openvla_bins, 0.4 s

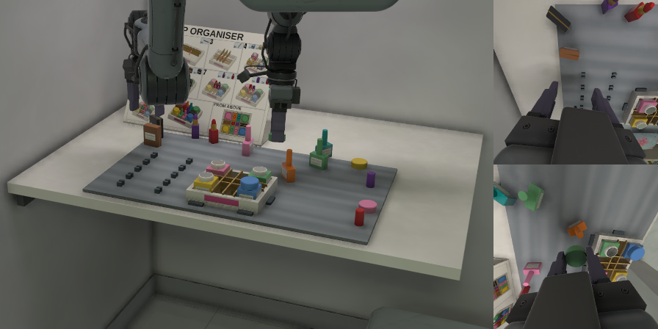R 72 -71 1790, -6 95 29, 2 30 -96, 40. L -248 -140 1883, -3 92 40, 87 22 -44, 66. Base. Camera 767, 3 -92 -40

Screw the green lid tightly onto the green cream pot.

119 136 110 136 75 110 87 128 128 128 128 128 128 180 128 128 128
